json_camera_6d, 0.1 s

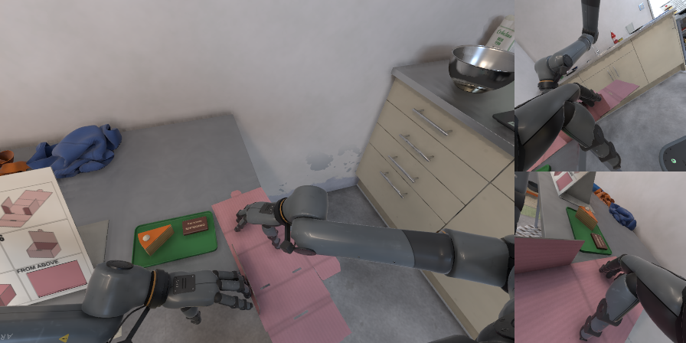R 1 174 674, -4 69 72, -87 -38 31, 96, tips 16 -13 122, 29 106 123, 6 107 125, -18 107 121. L -76 292 520, 36 68 64, -91 41 8, 96, tips 17 12 122, 29 -106 123, 6 -107 124, -18 -106 121. Base. Camera 1424, 0 -69 -73
{"right": {"position": [0.001, 0.174, 0.674], "rotation": [-0.494, 0.615, -0.615, -0.869, -0.385, 0.313], "gripper": 0.096, "thumb": [0.016, -0.013, 0.122], "index": [0.029, 0.106, 0.123], "middle": [0.006, 0.107, 0.125], "ring": [-0.018, 0.107, 0.121]}, "left": {"position": [-0.076, 0.292, 0.520], "rotation": [0.207, 0.610, -0.765, -0.908, 0.411, 0.082], "gripper": 0.096, "thumb": [0.017, 0.012, 0.122], "index": [0.029, -0.106, 0.123], "middle": [0.006, -0.107, 0.124], "ring": [-0.018, -0.106, 0.121]}, "base": [0.000, 0.000, 0.000]}

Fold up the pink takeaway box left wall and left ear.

{"right": {"position": [0.002, 0.181, 0.679], "rotation": [-0.497, 0.604, -0.623, -0.867, -0.366, 0.337], "gripper": 0.096, "thumb": [0.017, -0.012, 0.122], "index": [0.029, 0.106, 0.124], "middle": [0.006, 0.107, 0.126], "ring": [-0.018, 0.107, 0.121]}, "left": {"position": [-0.050, 0.287, 0.535], "rotation": [0.203, 0.596, -0.777, -0.906, 0.415, 0.081], "gripper": 0.096, "thumb": [0.017, 0.013, 0.122], "index": [0.029, -0.106, 0.123], "middle": [0.006, -0.107, 0.125], "ring": [-0.018, -0.107, 0.121]}, "base": [0.000, 0.000, 0.000]}
